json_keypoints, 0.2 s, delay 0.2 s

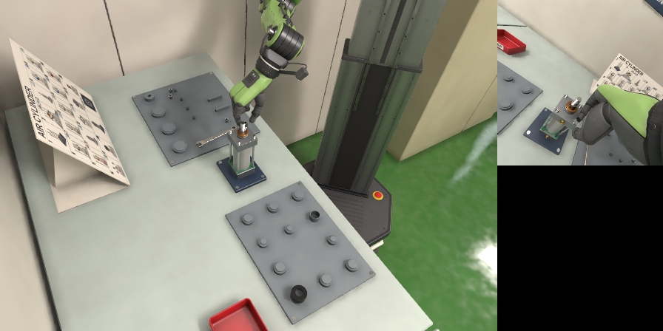R 392 -343 160, 0 0 -100, 69 -72 0, 7, tips 15 33 124, 15 65 125, 6 45 65, -10 43 57. Base. Camera 1123 -170 881, -62 -14 -77, -26 97 3
{"arm": {"points": [391.7, -343.5, 280.4, 382.3, -333.6, 160.4, 401.2, -353.1, 160.4], "thumb": [15.0, 32.6, 123.9], "index": [15.2, 64.9, 125.1], "middle": [6.4, 44.6, 64.9], "ring": [-10.1, 42.9, 57.0]}, "base": [0.0, 0.0, 0.000]}

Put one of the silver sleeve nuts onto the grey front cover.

{"arm": {"points": [386.1, -343.4, 280.4, 377.0, -334.0, 160.4, 395.2, -352.9, 160.4], "thumb": [15.1, 32.0, 124.0], "index": [15.4, 61.6, 124.3], "middle": [6.3, 44.1, 65.2], "ring": [-10.0, 43.0, 56.9]}}
